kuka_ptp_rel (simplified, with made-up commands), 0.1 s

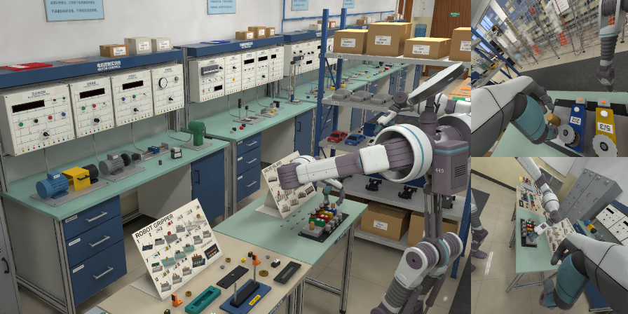R joints 108 74 -96 97 125 -72 -62, 597 -401 384, 0 0 -100, 17 99 0, 22, tips 24 29 133, 25 88 135, 9 54 92. L joints 74 35 -88 94 103 -62 -68, 559 5 81, -1 0 -100, 44 90 0, 37, tips 21 -29 153, 33 -86 154, 9 -87 155. Torso joints 559. Base. Camera -1105 1653 1169, 81 -49 -34, -52 -86 0

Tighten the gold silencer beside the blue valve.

R: PTP_REL {A1 -0.11, A2 -0.04, A3 -0.06, A4 -0.06, A5 0.02, A6 0.04, A7 -0.06}
R: GRIP(21.9)
L: PTP_REL {A1 -0.01, A2 -0.20, A3 -0.75, A4 -0.49, A5 0.28, A6 0.61, A7 -0.50}
L: GRIP(36.6)
